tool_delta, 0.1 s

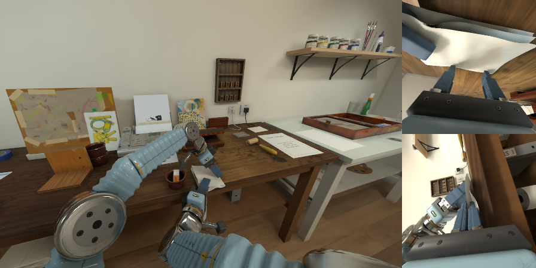R 19 372 394, 33 0 94, -2 100 0, 6. L 63 370 478, 52 84 16, -30 0 95, 62. Camera 390, 0 39 92, 100 0 0

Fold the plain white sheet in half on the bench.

R500504500499500499497 L502501504500500500500
